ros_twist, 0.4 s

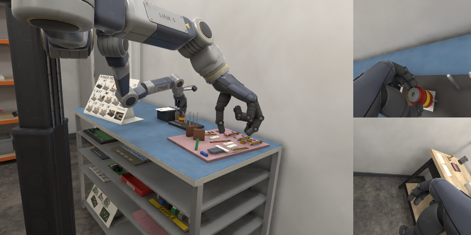R 492 -240 257, 1 0 -100, 100 0 1, 49, tips 15 14 125, 24 79 126, 6 78 125, -10 40 66, -21 40 60. L 385 662 80, 0 2 -100, -26 -97 -2, 33, tips 15 -23 124, 24 -70 125, 6 -71 125, -10 -41 66, -22 -39 60. Base. Camera 344 -817 428, 1 97 -25, 100 0 4

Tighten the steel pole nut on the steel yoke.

right_twist: {linear: {x: 0.001, y: 0.000, z: 0.000}, angular: {x: 0.00, y: 0.00, z: 0.00}}
right_gripper: {position: 0.049}
right_thumb: {thumb_x: 0.000, thumb_y: 0.000, thumb_z: 0.000}
right_index: {index_x: 0.000, index_y: 0.000, index_z: 0.000}
right_middle: {middle_x: 0.000, middle_y: 0.000, middle_z: 0.000}
right_ring: {ring_x: 0.000, ring_y: 0.000, ring_z: 0.000}
right_little: {little_x: 0.000, little_y: 0.000, little_z: 0.000}
left_twist: {linear: {x: -0.001, y: -0.001, z: -0.003}, angular: {x: -0.01, y: -0.01, z: -0.56}}
left_gripper: {position: 0.021}
left_thumb: {thumb_x: 0.000, thumb_y: -0.009, thumb_z: 0.000}
left_index: {index_x: 0.000, index_y: 0.009, index_z: 0.000}
left_middle: {middle_x: 0.000, middle_y: -0.005, middle_z: 0.000}
left_ring: {ring_x: 0.000, ring_y: 0.000, ring_z: 0.000}
left_little: {little_x: 0.000, little_y: 0.000, little_z: 0.000}
cmd_vel: {linear: {x: 0.000, y: 0.000}, angular: {z: 0.000}}
